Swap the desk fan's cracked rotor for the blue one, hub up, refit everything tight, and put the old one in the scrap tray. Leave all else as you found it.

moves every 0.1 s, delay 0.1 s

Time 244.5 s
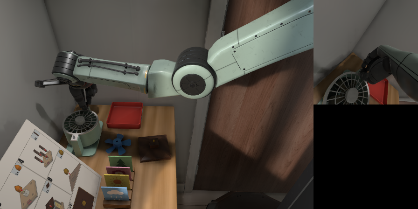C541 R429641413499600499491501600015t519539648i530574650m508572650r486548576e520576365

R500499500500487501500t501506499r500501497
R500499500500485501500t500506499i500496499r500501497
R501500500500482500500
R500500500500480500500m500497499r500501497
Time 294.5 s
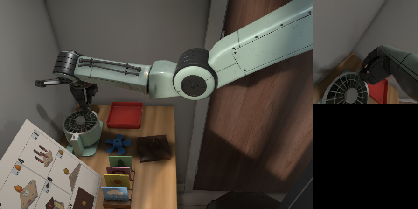C541 R429640413499600499492500600018t519537649i531575650m508575650r486549579e521577365

Rt500499500i500496500m500495500
Ri499496500m500495500
Rt500503499i499500500m500499499
R500500499t500508498i499499499m500499498r500500498
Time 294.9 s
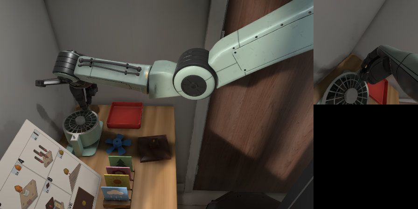C541 R429640414498600500492500600015t519537649i531572650m508570651r486549579e521576365

Rm500499499r500500496
Ri500498499
Rr500500497
Rm500497499r500500497
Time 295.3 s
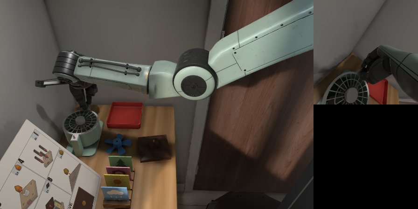C541 R429640413499600499491500600014t519539648i531573650m508571650r486549575e521577365

Rr500501497
R500500500500498500500
R500500500500493500500r500501498
R501499500500488500500t500504499m500498499
